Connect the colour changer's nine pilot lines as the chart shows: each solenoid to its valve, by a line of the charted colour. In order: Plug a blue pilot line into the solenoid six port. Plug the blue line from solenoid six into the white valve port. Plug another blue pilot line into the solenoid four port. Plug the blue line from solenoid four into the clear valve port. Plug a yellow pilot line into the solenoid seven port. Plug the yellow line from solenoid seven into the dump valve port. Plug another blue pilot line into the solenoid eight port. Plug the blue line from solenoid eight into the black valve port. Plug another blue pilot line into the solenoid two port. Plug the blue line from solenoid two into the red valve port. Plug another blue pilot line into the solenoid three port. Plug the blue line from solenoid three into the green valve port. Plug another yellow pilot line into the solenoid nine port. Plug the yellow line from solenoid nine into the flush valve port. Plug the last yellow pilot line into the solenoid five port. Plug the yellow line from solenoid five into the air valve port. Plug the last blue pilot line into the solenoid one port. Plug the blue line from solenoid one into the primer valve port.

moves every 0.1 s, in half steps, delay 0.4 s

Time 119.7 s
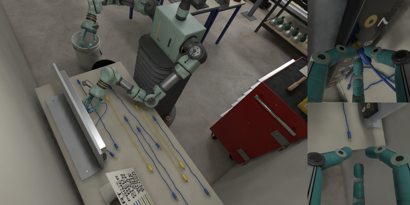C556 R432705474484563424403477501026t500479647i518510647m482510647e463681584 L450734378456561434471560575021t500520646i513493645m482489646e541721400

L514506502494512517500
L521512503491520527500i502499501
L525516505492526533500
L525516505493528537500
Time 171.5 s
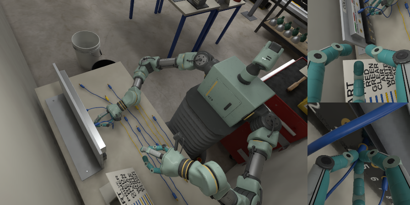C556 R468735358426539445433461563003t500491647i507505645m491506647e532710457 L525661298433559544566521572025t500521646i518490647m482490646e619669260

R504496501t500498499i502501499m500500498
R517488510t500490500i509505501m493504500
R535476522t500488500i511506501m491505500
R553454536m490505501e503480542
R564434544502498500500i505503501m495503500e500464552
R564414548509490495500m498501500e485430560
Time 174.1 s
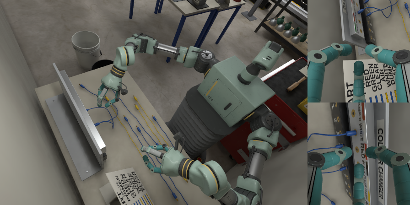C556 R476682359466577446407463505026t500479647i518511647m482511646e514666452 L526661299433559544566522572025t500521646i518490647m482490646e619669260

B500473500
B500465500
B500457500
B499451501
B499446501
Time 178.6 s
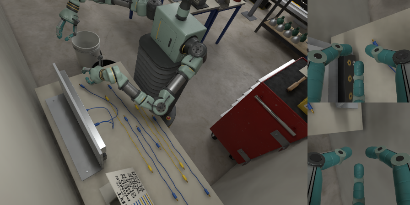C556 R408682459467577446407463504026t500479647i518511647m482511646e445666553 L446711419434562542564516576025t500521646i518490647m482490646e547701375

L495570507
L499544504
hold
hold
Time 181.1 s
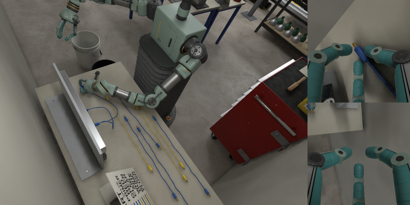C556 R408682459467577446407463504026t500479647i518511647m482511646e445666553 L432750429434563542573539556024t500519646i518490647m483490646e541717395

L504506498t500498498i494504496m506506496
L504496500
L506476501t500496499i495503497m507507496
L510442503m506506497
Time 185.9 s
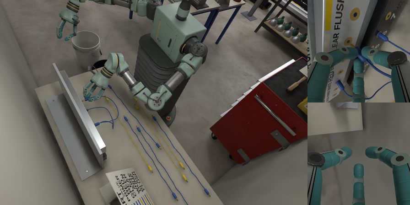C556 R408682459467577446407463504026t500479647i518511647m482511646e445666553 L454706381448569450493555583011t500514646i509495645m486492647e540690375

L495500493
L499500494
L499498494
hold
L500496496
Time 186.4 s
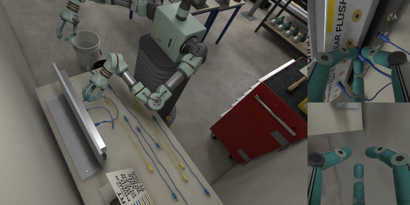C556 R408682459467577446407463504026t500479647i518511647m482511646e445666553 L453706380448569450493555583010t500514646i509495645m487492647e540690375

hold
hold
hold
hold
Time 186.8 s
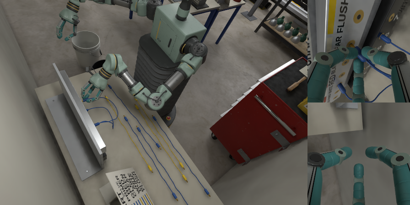C556 R408682459467577446407463504026t500479647i518511647m482511646e445666553 L452706379448569450493555583010t500514646i509495645m487492647e540690375

L500496498
L498496496
L496496497
hold
L500496498
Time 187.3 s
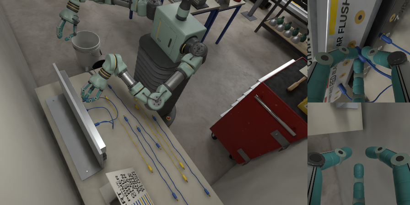C556 R408682459467577446407463504026t500479647i518511647m482511646e445666553 L452706379448569450493555583010t500514646i509495645m487492647e539690375

Lt500496498i499500499m506502497
Li498501499m507503497
Lt500495498
Lt500495498i498501499m507504497
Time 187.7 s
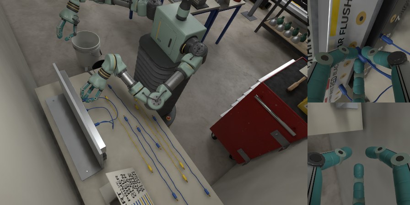C556 R408682459467577446407463504026t500479647i518511647m482511646e445666553 L451706378448569450493555583010t500514646i509495645m486493647e539690375

Lt500498499i499500500m503502499
L502498498t500501500i501499500m499500500
Lt500502500i503498501m498500500
L502498498t500503500i504498501m497499500
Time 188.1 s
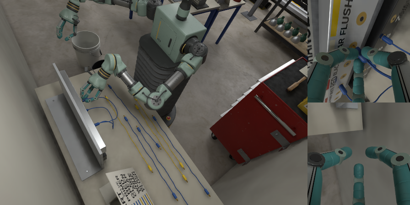C556 R408682459467577446407463504026t500479647i518511647m482511646e445666553 L451706378448569450493555583008t500513646i507496644m487492647e539690375

Lt500504500i505498501m496498500
Lt500507500i508496501m494496500
Li508495501m495497500
Li507496501
Li505497501
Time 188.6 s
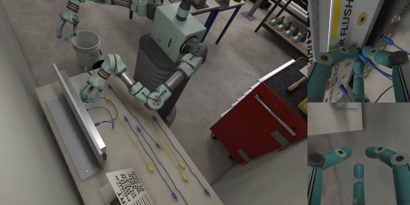C556 R407682459467577446407463504026t500479647i518511647m482511646e445666553 L451706378448569450493555583012t500516646i509495644m486492647e539690375

Li503498501
L504500501495500505500i503498501
L508504503488502514500i503498502
L515510504479504523500i504498502
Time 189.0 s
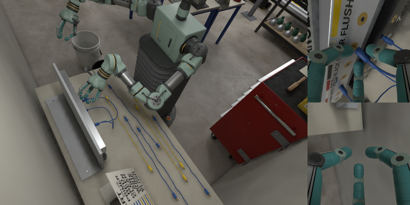C556 R408682459467577446407463504026t500479647i518511647m482511646e445666553 L451706378448569450493555583027t500522646i517490645m481488647e539690375

L519512506475506529500i502499501
L521512505474506531500
L519512506472506534500i499500499e541534489
L519514508472506534500e541538493
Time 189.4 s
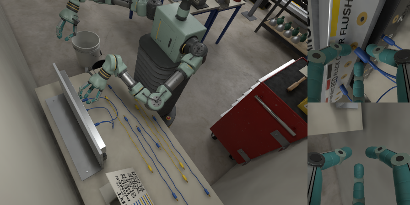C556 R407682459467577446407463504026t500479647i518511647m482511646e445666553 L451706378445565448492558581030t500523646i520489647m480488647e540691375

L519514508472506534500e542546499
L517512508477506527500e537546503
hold
L506500501493502509500
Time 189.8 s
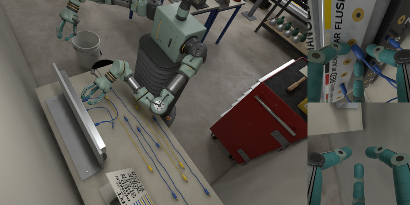C556 R408682459467577446407463504026t500479647i518511647m482511646e445666553 L453708379434547441483567572030t500523646i520488647m480488647e546697373

hold
hold
hold
L504494500t500497500i497502500m504502500
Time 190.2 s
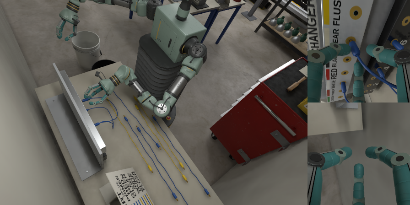C556 R408682459467577446407463504026t500479647i518511647m482511646e445666553 L455710380427530439476572565030t500523646i520488646m480488647e552704373

L504492500t500496500i496503500m504503500
Lm504503500
Lt500496500i496503500m505503500
Lt500496500i496502500m505503500
Lt500496500i496502500m505503500
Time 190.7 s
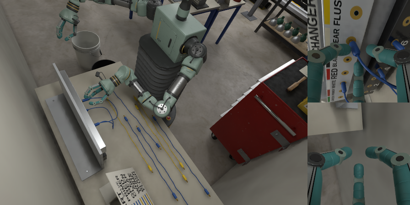C556 R407682459467577446407463504026t500479647i518511647m482511646e445666553 L455710380427529439475572564027t500521646i519489646m481489647e553705373

L502494502t500496500i496502500m505503499
L502492500t500496501i496502500m505503500
L500492500t500496501i495503500m505503500
L500492498i495503500m504502500
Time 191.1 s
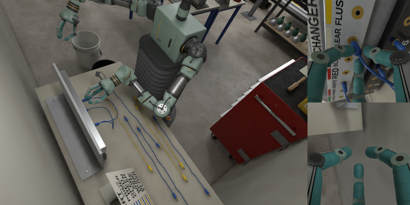C556 R408682459467577446407463504026t500479647i518511647m482511646e445666553 L455709380427529439475572564016t500516646i514492647m487492647e553704373

L498492496t500497498i497502498m503502498
L493494493t500492495i491505494m510505494
L491494491t500487493i485509490m515508490
L489496489t500486493i484509490m516509489
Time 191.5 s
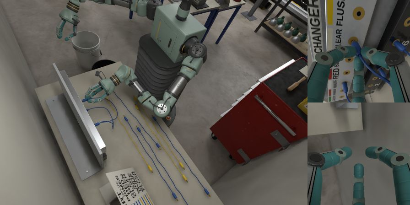C556 R408682459467577446407463504026t500479647i518511647m482511646e445666553 L455709380427529439475572564008t500513648i511493647m491495647e553704373

L488496487t500490495i488507492m513507492
L486496488t500494497i493504496m507504496
L484496486t500495498i494504497
L482496484
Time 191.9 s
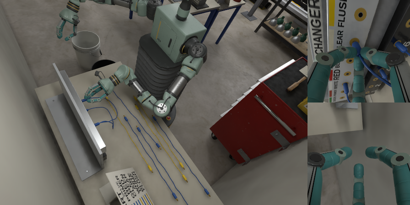C556 R408682459467577446407463504026t500479647i518511647m482511646e445666553 L454708379427530439475572565006t500512646i510494646m492496646e552704373

hold
hold
L495498491
L499498494
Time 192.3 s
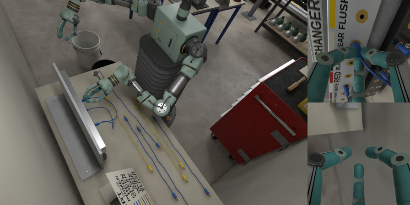C556 R408682459467577446407463504026t500479647i518511647m482511646e445666553 L453708379427530439475572565006t500512646i510494646m491496646e551703373

L503498496
L506498497
L506498499e500496498
hold
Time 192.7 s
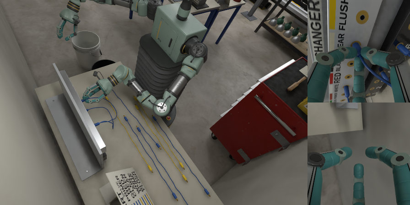C556 R408682459467577446407463504026t500479647i518511647m482511646e445666552 L452708379427530439476572565007t500512646i510494646m491496646e551703373

hold
Li493504496m507504497
hold
hold
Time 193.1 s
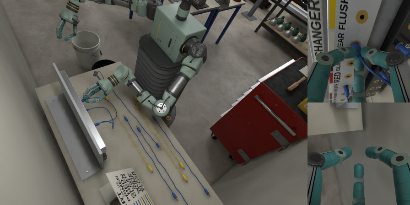C556 R407682459467577446407463504026t500479647i518511647m482511646e445666552 L453708379427530439475572565007t500512647i510494647m492496646e551703373

L501498496t500497499i496502498m503502498
L502496498t500499500i499500500m500500499
L515490508t500502500i501499500m499499500
L531482520t500503500i502499500m498498500
L553466540t500504499i504498499m496498500
L569450550502502498500t500507500i507496500m491495500e509544525
L571436552509512493500
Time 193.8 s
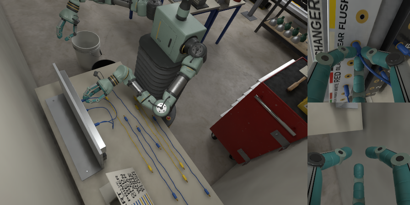C556 R408682459467577446407463504026t500479647i518511647m482511646e445666553 L453708379427529439475572565008t500513647i511494647m491495646e551703373

L564432542516522486500
L554440530522532481500
L545454521521536477500
L542470517521538475500e530450450
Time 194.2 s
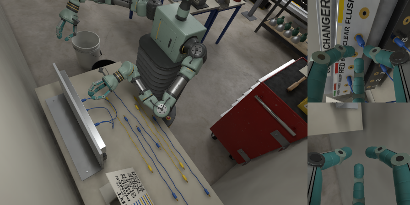C556 R408682459467577446407463504026t500479647i518511647m482511646e445666553 L460703384426530439476572565019t500519647i515491646m486492646e553707375

L540486515519538473500
L540504513519538473500
L536520512517540472500e555460453
L531532508515542474500e561470458
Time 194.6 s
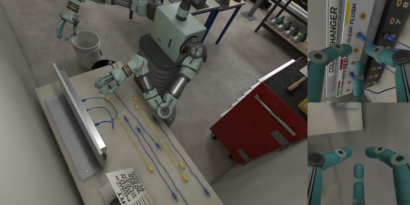C556 R408682459467577446407463504026t500479647i518511647m482511646e445666553 L468695390422544456495566575026t500521647i518489647m482490646e555707373

L527538505513542474500e555480469
L523544503511544476500
L521548503509546479500
L519550504508546481500
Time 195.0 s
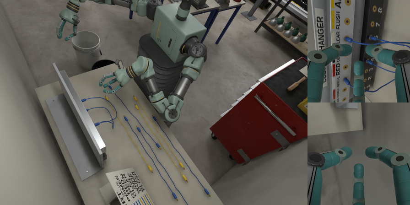C556 R408682459467577446407463504026t500479647i518511647m482511646e445666553 L474697393422559478521557579026t500521647i518489647m482490646e562699366

L519552504508548485500
L517552504507548489500
L517554504507550493500
L515554504508550497500
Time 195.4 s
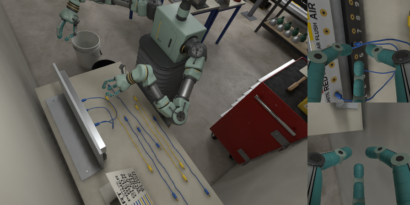C556 R408682459467577446407463504026t500479647i518511647m482511646e445666553 L477704394428569500546548574026t500521647i518489647m482490646e570697361

L513556504510550499500e520536516
L511554505510550503500
L508556503513550504500
L506556503515550508500
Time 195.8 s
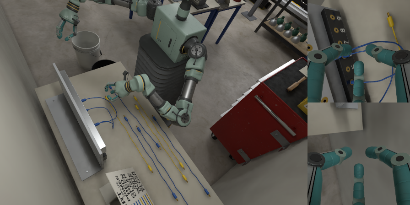C556 R408682459467577446407463504026t500479647i518511647m482511646e445666553 L480713395436574521567542561026t500521647i518489647m482490646e577699360

L506558503517548508500
L505562505517544508500
L502568504515538506500
L501568506510528503500
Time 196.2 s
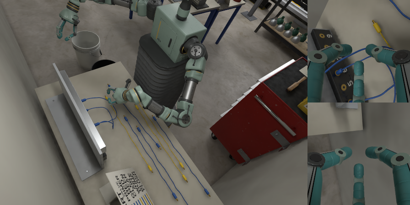C556 R408682459467577446407463504026t500479647i518511647m482511646e445666553 L482722396444571542581539543026t500521647i518489647m482490646e580705363

L499560506508518501500
L501538506
L500520504
hold
